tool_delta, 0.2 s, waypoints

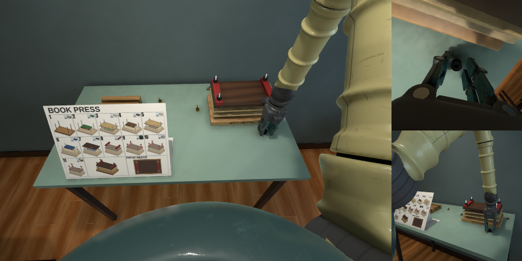R 329 696 554, 0 100 0, 100 0 6, 36. Head -14 52. Camera 722, 0 79 62, 100 0 0

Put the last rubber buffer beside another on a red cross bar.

R500499503500501500501
